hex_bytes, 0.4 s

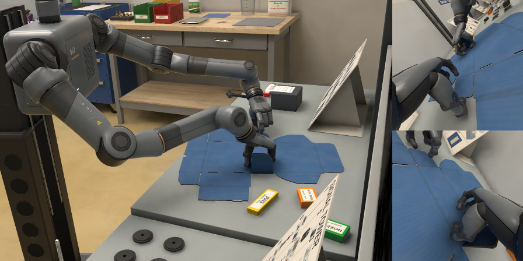R 172 675 1217, 1 100 1, 92 -1 40, 19, tips 17 22 108, 26 70 109, 6 44 75, -13 40 67. L 204 659 1439, 9 94 -33, -22 34 91, 38, tips 17 -10 113, 27 -83 115, 6 -44 75, -13 -40 66. Base. Camera 1477, -2 41 91, 100 5 0

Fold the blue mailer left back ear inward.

7F97F87FC800800800C5F8008008008008147F780080080080080080082179B818800800800996800800800800800800800800800800800800800800803
